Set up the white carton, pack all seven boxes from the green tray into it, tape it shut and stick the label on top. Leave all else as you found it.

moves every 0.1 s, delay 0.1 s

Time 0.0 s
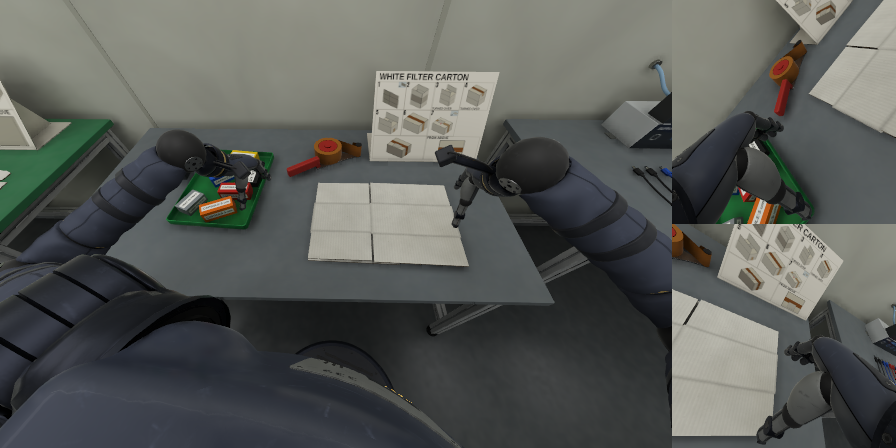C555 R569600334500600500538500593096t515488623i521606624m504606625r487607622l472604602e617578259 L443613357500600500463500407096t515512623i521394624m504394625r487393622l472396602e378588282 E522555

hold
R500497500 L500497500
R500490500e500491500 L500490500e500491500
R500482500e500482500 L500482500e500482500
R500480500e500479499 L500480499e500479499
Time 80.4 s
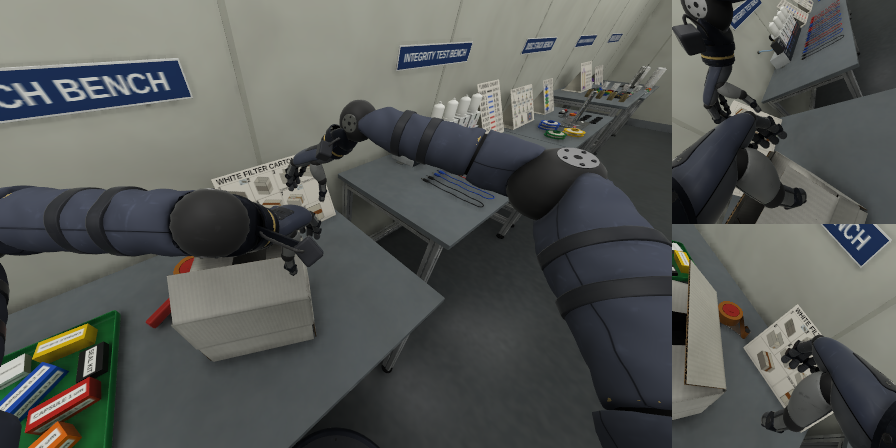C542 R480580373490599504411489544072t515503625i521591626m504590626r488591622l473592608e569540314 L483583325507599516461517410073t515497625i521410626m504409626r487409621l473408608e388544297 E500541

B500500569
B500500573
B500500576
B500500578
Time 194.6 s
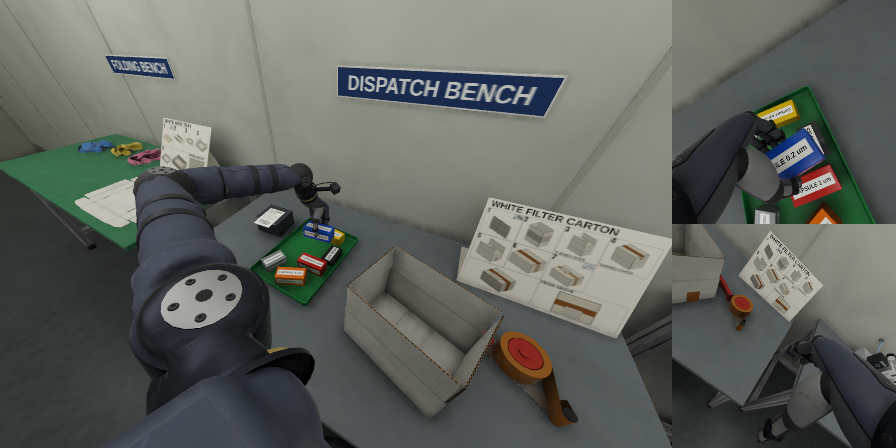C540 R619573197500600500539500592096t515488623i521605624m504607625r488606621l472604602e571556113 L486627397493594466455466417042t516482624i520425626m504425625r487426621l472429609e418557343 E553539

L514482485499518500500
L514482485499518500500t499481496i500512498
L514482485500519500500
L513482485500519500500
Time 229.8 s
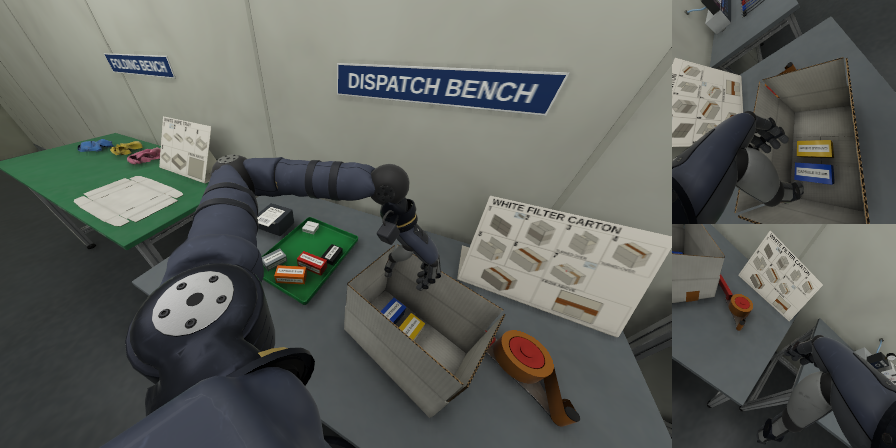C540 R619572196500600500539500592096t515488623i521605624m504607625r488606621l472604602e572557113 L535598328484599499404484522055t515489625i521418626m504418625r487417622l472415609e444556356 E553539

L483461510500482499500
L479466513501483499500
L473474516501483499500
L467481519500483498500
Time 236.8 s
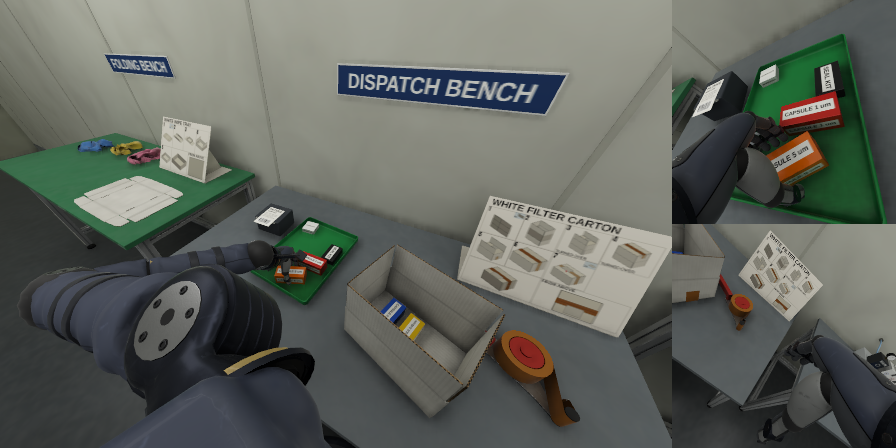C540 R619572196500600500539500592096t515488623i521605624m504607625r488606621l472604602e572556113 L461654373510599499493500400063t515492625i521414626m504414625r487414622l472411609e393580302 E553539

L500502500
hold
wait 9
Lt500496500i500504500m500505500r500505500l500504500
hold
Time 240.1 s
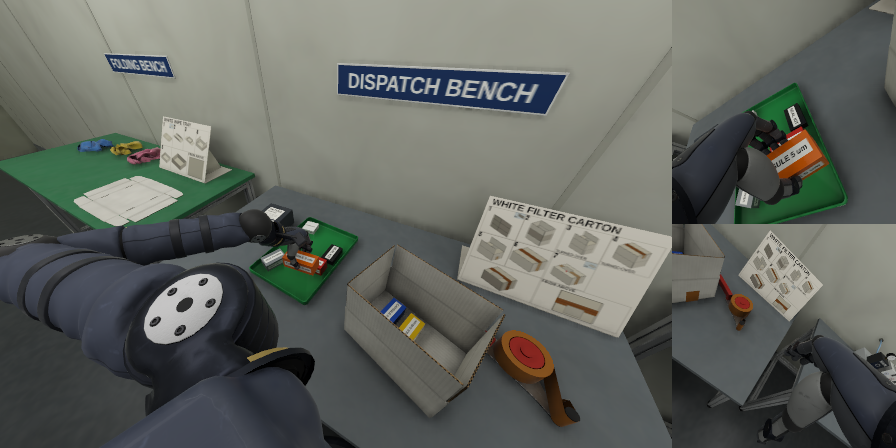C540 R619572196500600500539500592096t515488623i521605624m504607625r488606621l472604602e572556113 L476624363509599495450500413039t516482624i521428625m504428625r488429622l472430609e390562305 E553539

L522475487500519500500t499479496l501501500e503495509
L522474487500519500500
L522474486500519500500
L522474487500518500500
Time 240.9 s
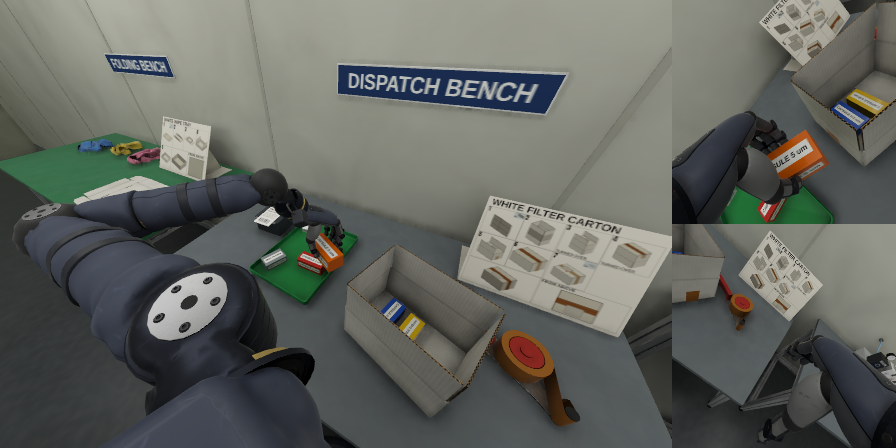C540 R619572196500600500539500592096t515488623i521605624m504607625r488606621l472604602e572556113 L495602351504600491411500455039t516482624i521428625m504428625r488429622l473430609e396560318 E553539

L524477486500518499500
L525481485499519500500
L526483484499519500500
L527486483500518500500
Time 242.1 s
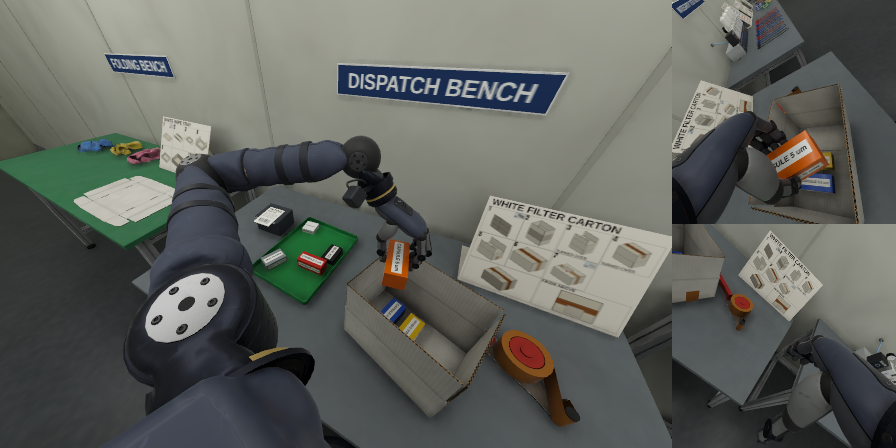C540 R619572196500600500539500592096t515488623i521605624m504607625r488606621l472604602e572556113 L535590325496599490408500540039t515482624i521428625m504428625r488429622l473429610e439554354 E553539

L537507477500518500500e553494515
L538506476500518499500
L537507476500518499500
L536508477500519500500
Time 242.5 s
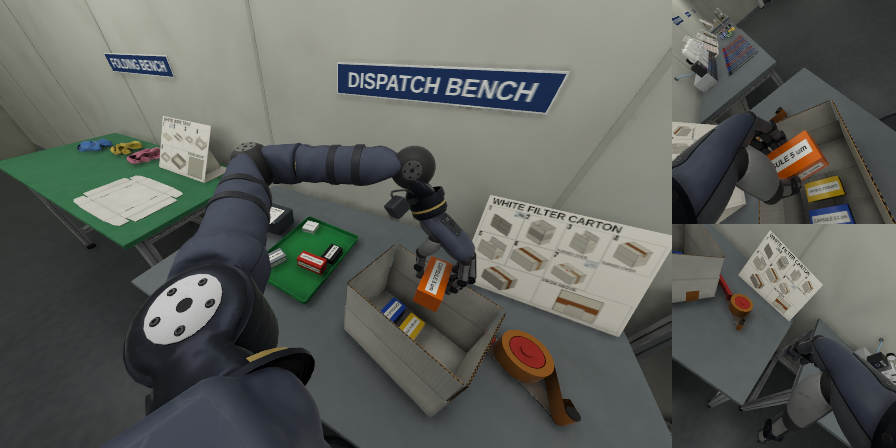C540 R619572196500600500539500592096t515488623i521605624m504607625r488606621l472604602e572556113 L551592315493599492423500564039t515482624i521428625m504428625r488429622l473429610e463552359 E553539

L528506482500515500500
L513502491
Lt500479496i500511498r499503499l499500499
L498499501
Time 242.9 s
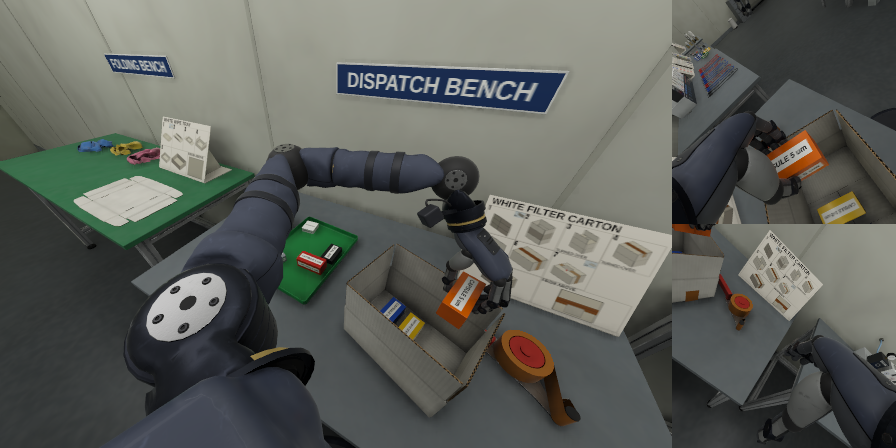C540 R619572196500600500539500592096t515488623i521605624m504607625r488606621l472604602e572556113 L559594310492599493433499574039t515482624i521428625m504428625r487429622l473429610e474552360 E553539

L499499501500500499500r500503499l500501499
hold
hold
hold
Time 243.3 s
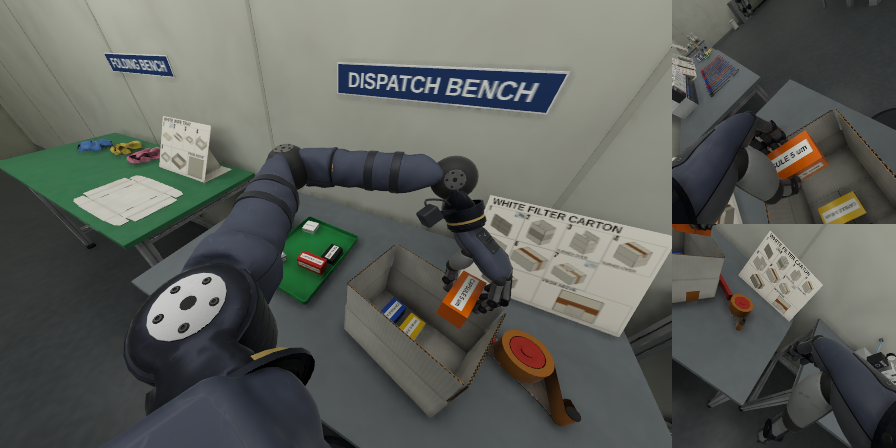C540 R619572196500600500539500592096t515488623i521605624m504607625r488606621l472604602e572556113 L559594310492599493433500574039t515482624i521428625m504428625r487429621l472429609e474552359 E553539

L499500500
L499500500
hold
hold
hold
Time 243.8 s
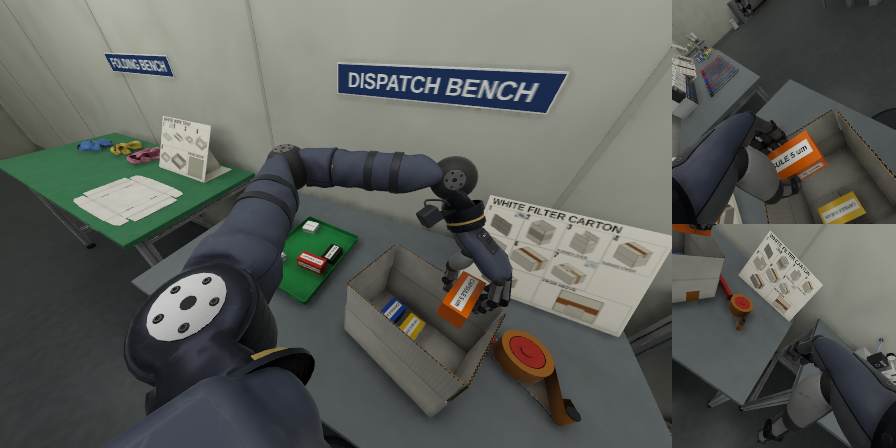C540 R619572196500600500539500592096t515488623i521605624m504607625r488606621l472604602e572556113 L559594310492599493433500574039t515482624i521428625m504428625r487429621l472429609e474553359 E553539

hold
hold
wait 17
L500519500
L500538500500501500500
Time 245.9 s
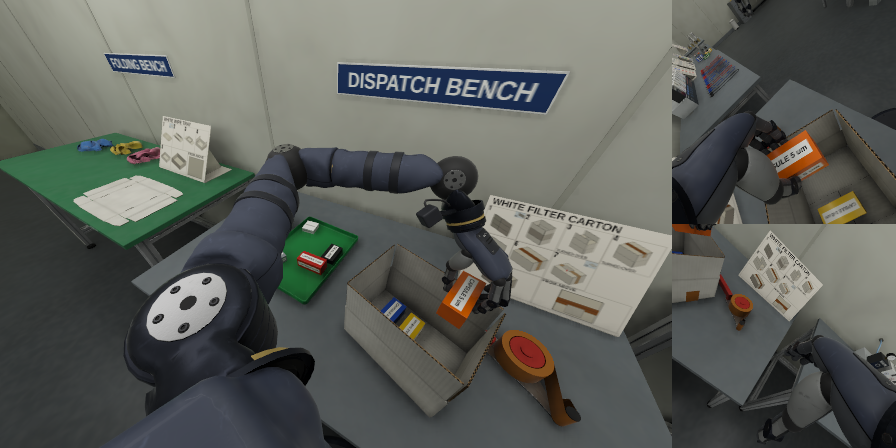C540 R619572196500600500539500592096t515488623i521605624m504607625r488606621l472604602e572556113 L559597310492599493433500574039t515482624i521428625m504428625r487429621l472429609e474554360 E553539

L500545500e500516500
L500545500500501500500e503515499
L500544499e502517499
L500544499500501499500e503520498
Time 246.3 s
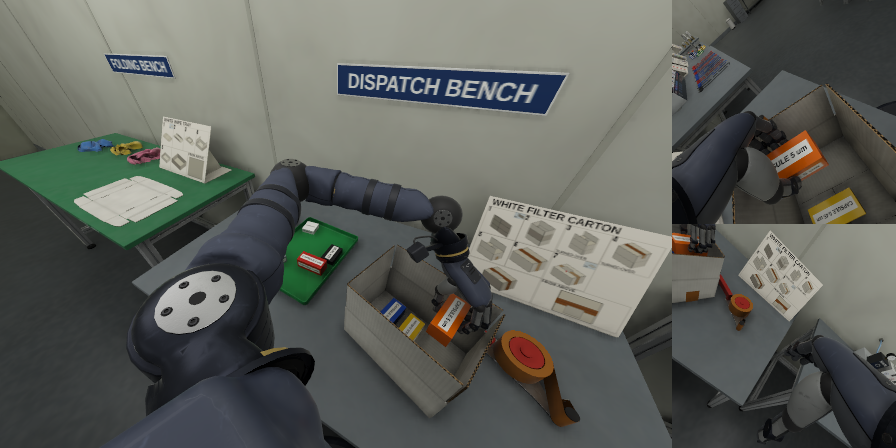C540 R619573196500600500539500592096t515488623i521605624m504607625r488606621l472604602e572556113 L559618310492599493434500575039t515482624i521428625m504428625r487429621l472429609e475563359 E553539

L500544499500502499500e503519498
L500544500e505519497
L500544500500501500500e506520496
L500543499500501500500e506519496
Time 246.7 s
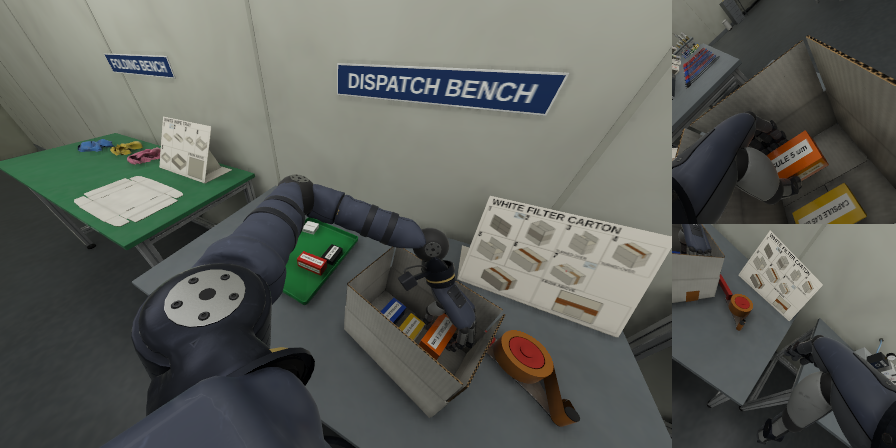C540 R619572196500600500539500592096t515488623i521605624m504607625r488606621l472604602e572556113 L559638310492599493436500576039t515482624i521428625m504428625r487429621l472429609e477571358 E553539

L499538500e505516496
L500530500
L500520500
L499513499
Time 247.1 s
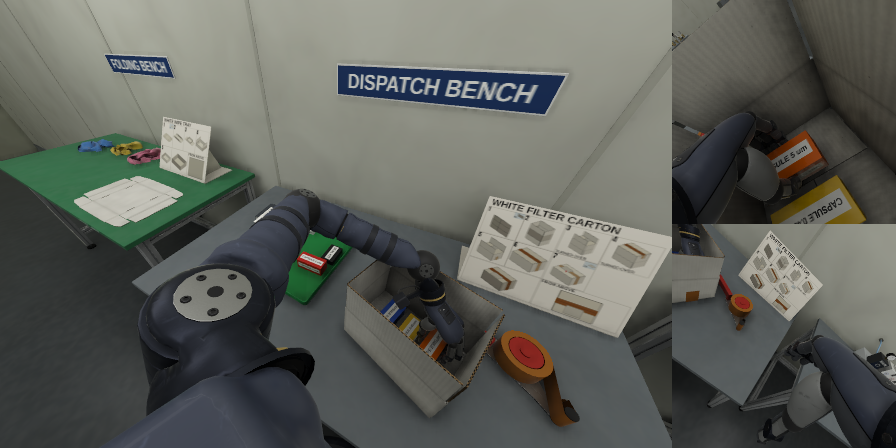C540 R619573196500600500539500592096t515488623i521605624m504607625r488606621l472604602e572556113 L559652310492599493436500577039t515482624i521428625m504428625r487429621l472429609e479578356 E553539

L500506500t500479495m501506499r500502500l499501501
hold
hold
hold
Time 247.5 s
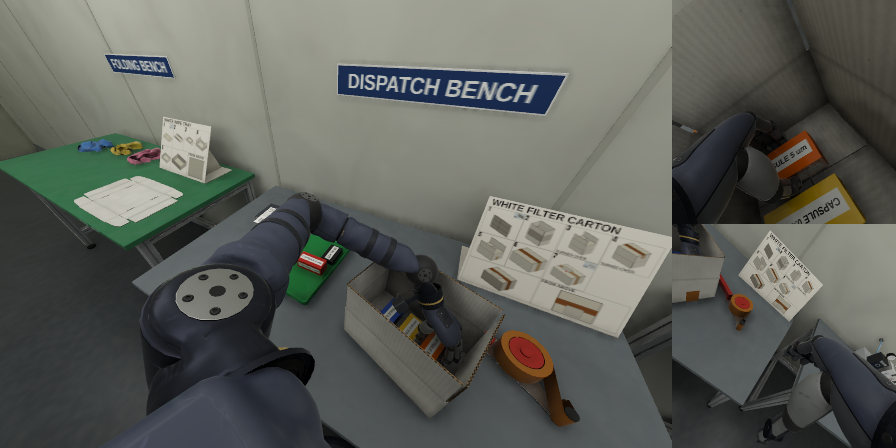C540 R619573196500600500539500592096t515488623i521605624m504607625r488606621l472604602e572556113 L559654310492599493436500577039t515482624i521428626m504428625r487428622l472429610e479579356 E553539

Lr500503499l500502499
hold
hold
hold
hold
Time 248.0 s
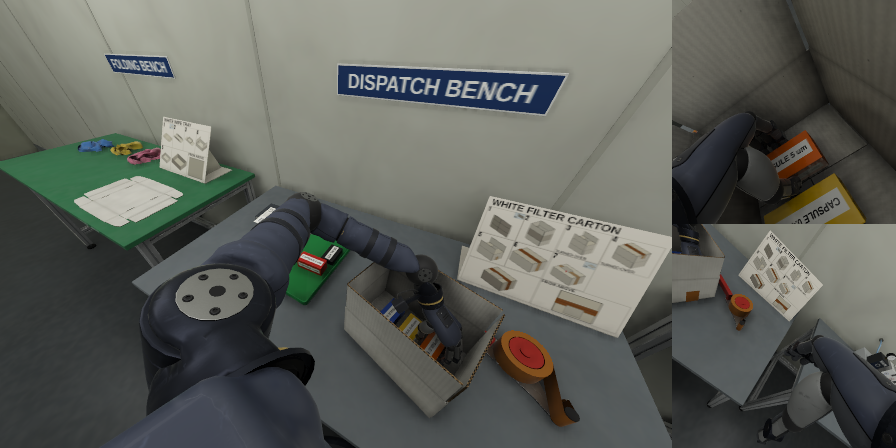C540 R619573196500600500539500592096t515488623i521605624m504607625r488606621l472604602e572556113 L559654310492599493436500577039t515482624i521428626m504428625r487429622l472429609e479579356 E553539

hold
hold
hold
hold
hold
Ll501501500
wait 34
Lt499479495m500506498l500501500
hold
hold
hold
hold
hold
hold
hold
hold
hold
Lt499483496i500509498m500505498r501502500
Lt499493499i500504499m500502499r500501500l500501500
Lt500501500i500499500m500499500r500499500l500499500
Lt500502500i500498500m500498500r500498500l500498500
Lt500502500i500496500m500497500r500496500l500496500
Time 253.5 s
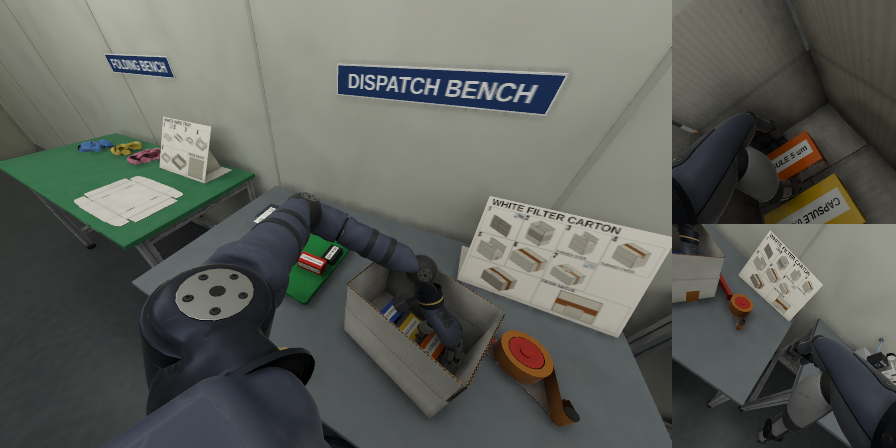C540 R619573196500600500539500592096t515488623i521605624m504607625r488606621l472604602e572556113 L559654310492599493436500577042t515485624i521427625m504427625r487428622l472429609e479579356 E553539

Lt500503500i500496500m500496500r500496500l500495500
Lt500505500i500493500m500493500r500492500l501492500
Lt500502500l501493500
Ll500494500
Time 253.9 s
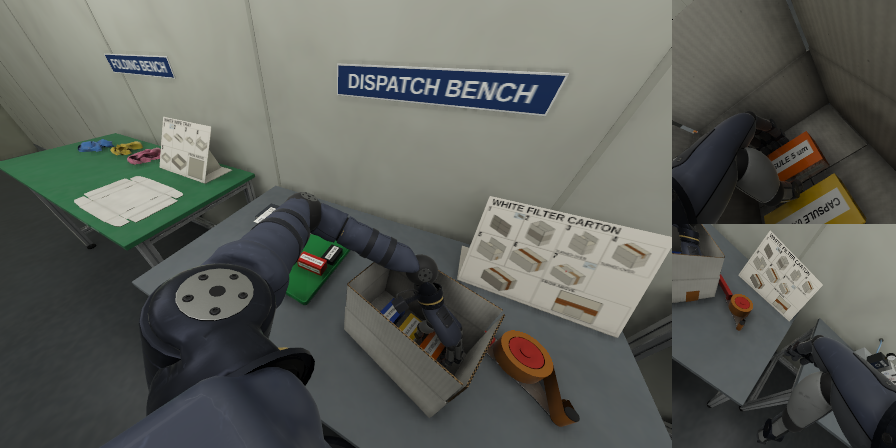C540 R619573196500600500539500592096t515488623i521605624m504607625r488606621l472604602e572556113 L559654310492599493436500577052t515488624i521420625m504421625r487421622l473421609e479579356 E553539

Ll499496500
L499498500
L498480501500499500500
L496460504500497500500
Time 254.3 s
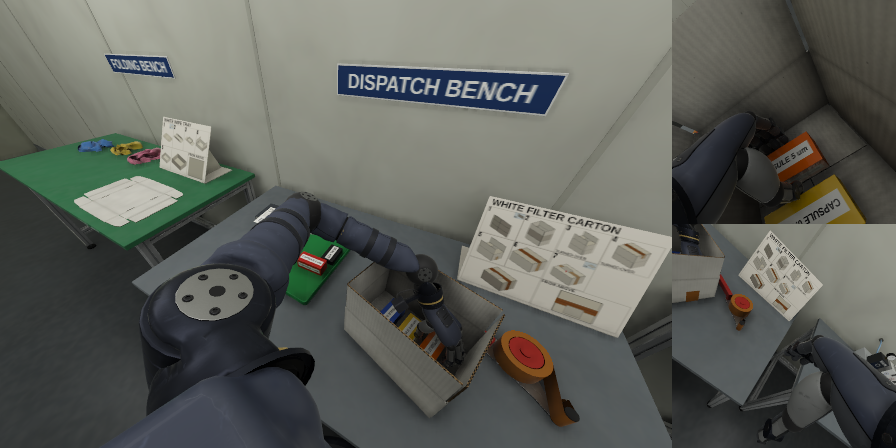C540 R619573196500600500539500592096t515488623i521605624m504607625r488606621l472604602e572556113 L558650310492599493435500576054t515488624i521419625m504419625r487418622l472416609e478577357 E553539

L489454511500492500500e475473508
L480457518500487500500
L475460522500484500500
L474461523500482500500
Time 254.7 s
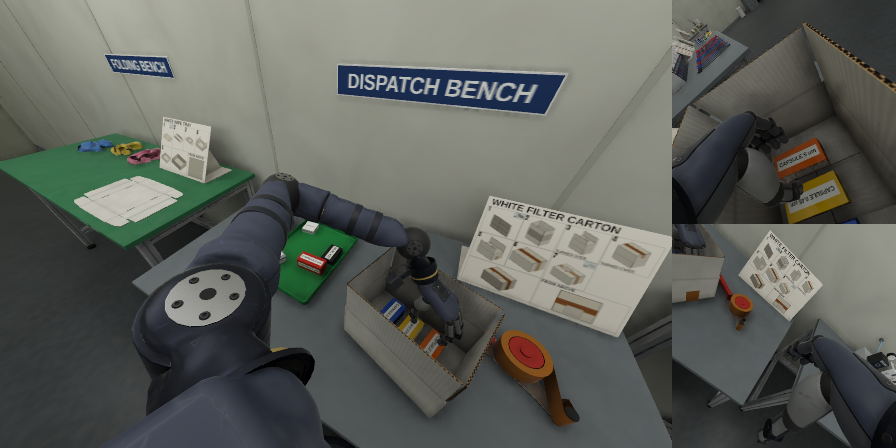C540 R619572196500600500539500592096t515488623i521605624m504607625r488606621l472604602e572556113 L551631317494600492423500564054t515488624i521419625m504419625r487418622l472416609e463566359 E553539

L474461524500482501500
L474461524499482501500
L474462523499482500500
L473462523500483500500
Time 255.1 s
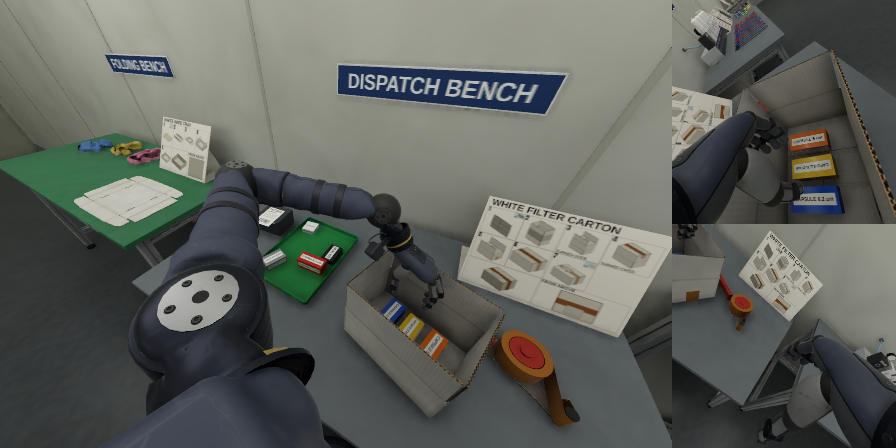C540 R619572196500600500539500592096t515488623i521605624m504607625r488606621l472604602e572556113 L539613328497599490408501539054t515488624i521419625m504419625r487418622l472416609e442559356 E553539

L473464524500483501500
L474467524500482501500
L474473524500482501500
L474478524500482500500
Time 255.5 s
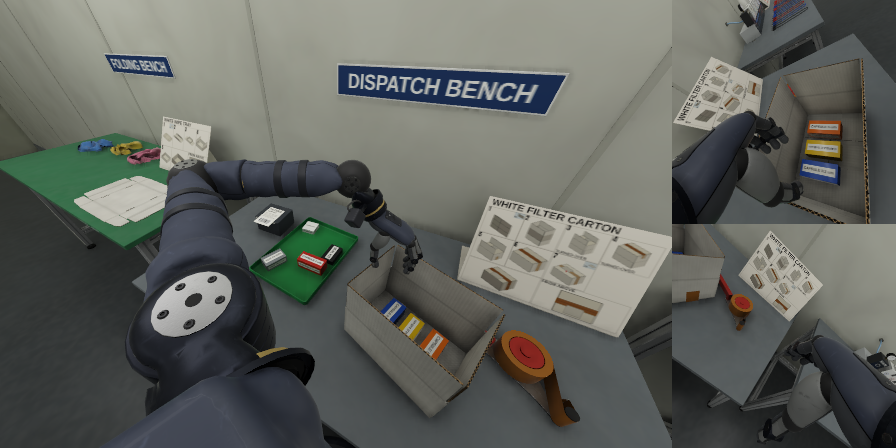C540 R619572196500600500539500592096t515488623i521605624m504607625r488606621l472604602e572556113 L528599339499599490401500513054t515488624i521419625m504419625r487418622l472416609e425556348 E553539

L474484524500482500500
L473490525500482501500
L473496525500483501500
Re500500499 L473502524500483500500e478505480
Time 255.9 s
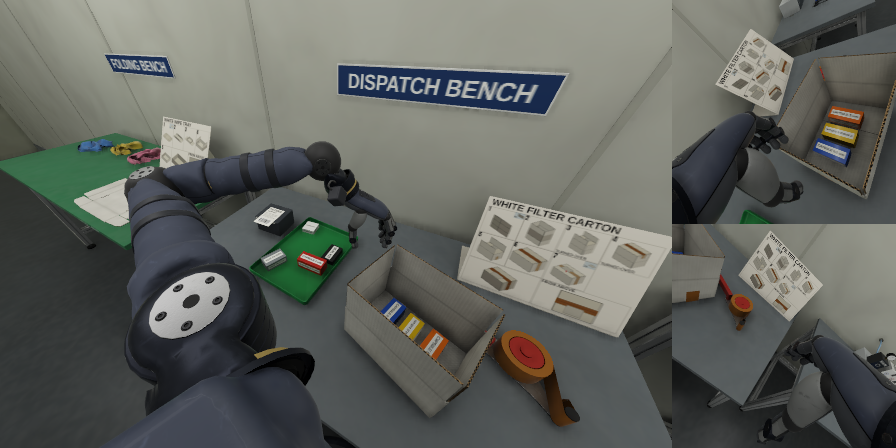C540 R620572196500600500539500592096t515488623i521605624m504607625r488606621l472604602e572556113 L516594349502599490401500485054t515488624i521419625m504419625r487418622l472416609e413556339 E553539

L473509524500482500500
L473514524500482500500
L473520525500482500500
Re500500499 L473526524500482501500e485501481
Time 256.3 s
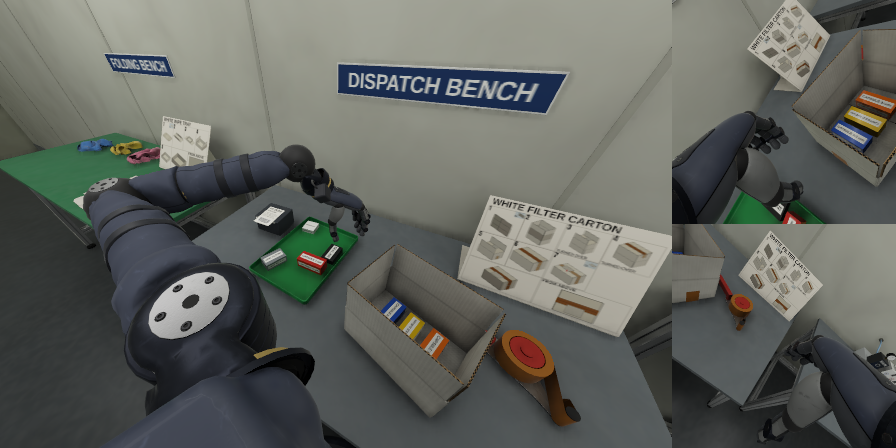C540 R620572196500600500539500592096t515488623i521605624m504607625r488606621l472604602e572555113 L504599361505599490409500458054t515488624i521419625m504419625r487418622l472416609e404556330 E553539

Re500500499 L473531524500482501500e487501483
L473535525501482500500e489498486
Re500500499 L473537525501482500500e492498488
L473537524500482500500e494499493
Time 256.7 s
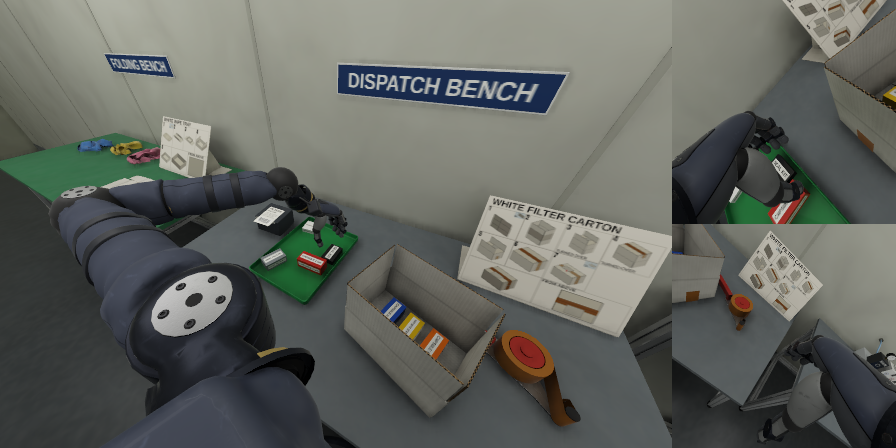C540 R620572196500600500539500592096t515488623i521605624m504607625r488606621l472604602e572556113 L492614372507599492424500435054t515488624i521418625m504419625r487418622l472416609e399556323 E553539

L472537525500482500500e497500496
Re501502499 L472537525501482500500e499501499
Re500501499 L473537524501482500500e501503502
Re500499499 L474535523500483500500e503504505
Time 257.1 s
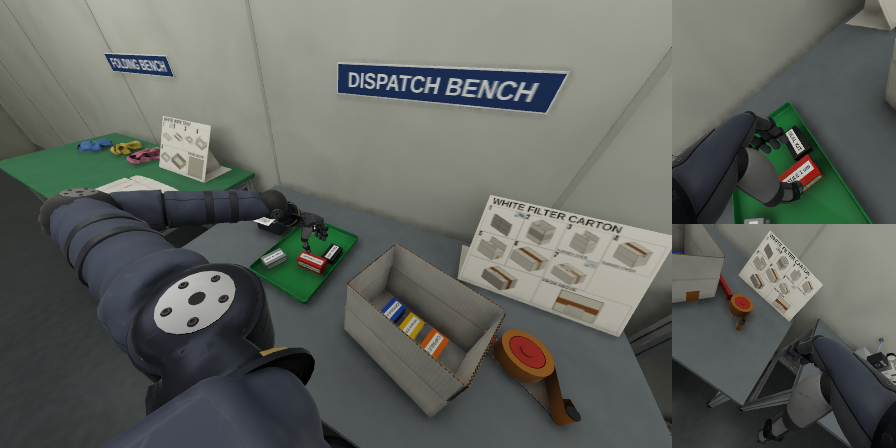C540 R620572196500600500539500592096t515488623i521605624m504607625r488606621l472604602e572556113 L480631383509599494445500416054t515488624i521418625m504419625r487418622l472416609e399557323 E553539

L483522515500489501500
L494507505
L500500500
hold
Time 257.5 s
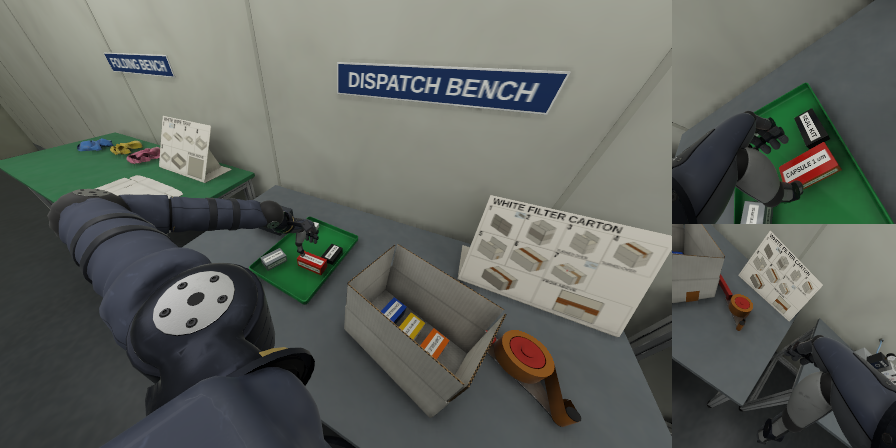C540 R619572196500600500539500592096t515488623i521605624m504607625r488606621l472604602e572556113 L475637387509599495454500411054t515488624i521418625m504419625r487418622l472416609e400557324 E553539

hold
hold
hold
hold
hold
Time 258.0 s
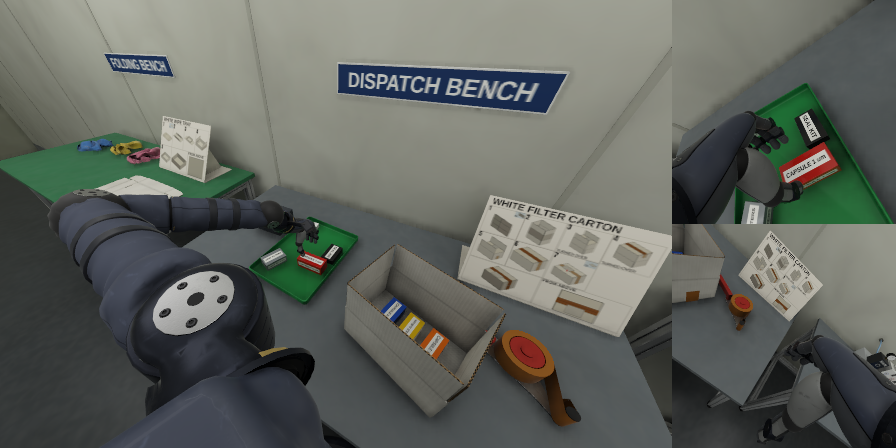C540 R619572196500600500539500592096t515488623i521605624m504607625r488606621l472604602e572556113 L475637387509599495454500411054t515488624i521418625m504419625r487418622l472416609e400557324 E553539

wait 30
L500509501t500504500i500496500m500495500r501495500l500496500
L501517501
L501519501
L500520501r500499500l500499500
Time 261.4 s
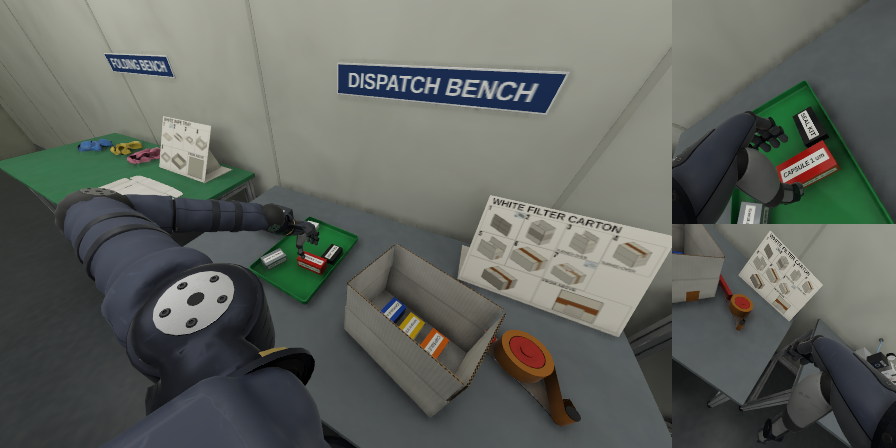C540 R619572196500600500539500592096t515488623i521605624m504607625r488606621l472604602e572556113 L476641387509599495454500411061t515491624i521415625m504415625r488414622l472412609e402558326 E553539

L500522500
L500524500
L500521500
L500515500
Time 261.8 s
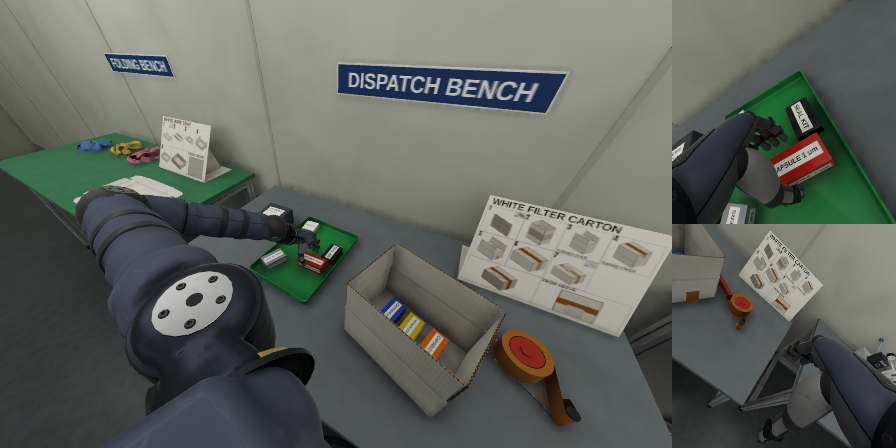C540 R619572196500600500539500592096t515488623i521605624m504607625r488606621l472604602e572556113 L476651387509599495454500411063t515492624i521415625m504414625r488414622l472411609e405559331 E553539

L500507500
hold
hold
hold
